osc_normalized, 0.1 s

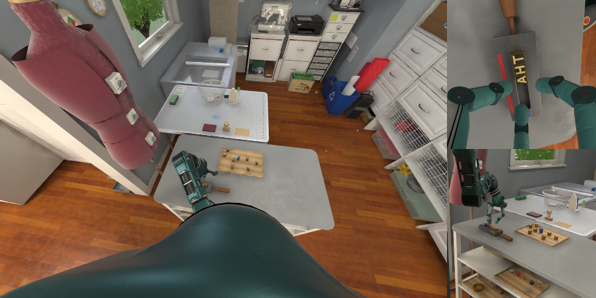R 414 190 813, -14 6 -99, -74 66 14, 33, tips 0 -22 152, 25 14 153, -20 12 152. Base. Camera 102 10 1584, 57 8 -82, 14 -99 0

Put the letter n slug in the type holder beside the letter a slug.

[0.047, -0.026, 0.013, -0.014, -0.002, -0.029, 0.56, 0.000, -0.010, 0.002, -0.026, -0.013, 0.000, 0.000, 0.000, 0.000, 0.000, 0.000, 0.000]
